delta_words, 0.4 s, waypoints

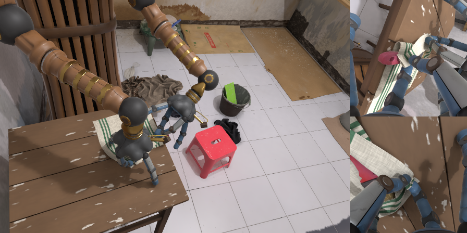R -39 803 424, 0 100 0, -66 0 -75, 0, tips 0 -7 179, 116 0 177, 0 11 179, -116 0 177. L 51 782 543, -61 58 -54, 35 -42 -84, 0, tips 0 14 181, 115 0 177, -1 -4 181, -116 0 177. Camera 1540, 11 77 62, 99 -15 0

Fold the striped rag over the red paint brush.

R left 2 up 7 away 1 cw 2t500526482i500500500m500464473r500500500 L right 0 tipnear 2 tipright 1 open 1t500483491i500500500m501521488r500500500
